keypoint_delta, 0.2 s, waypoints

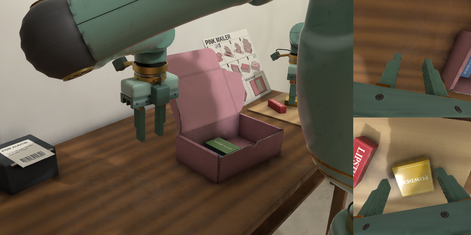R 407 428 1220, -1 100 0, 43 0 90, 76. L -57 328 713, -3 100 3, 78 1 62, 36. Base. Camera 463, 0 38 92, 100 0 0

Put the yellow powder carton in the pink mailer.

R500508500500501501500501501 L500500500 B500500500
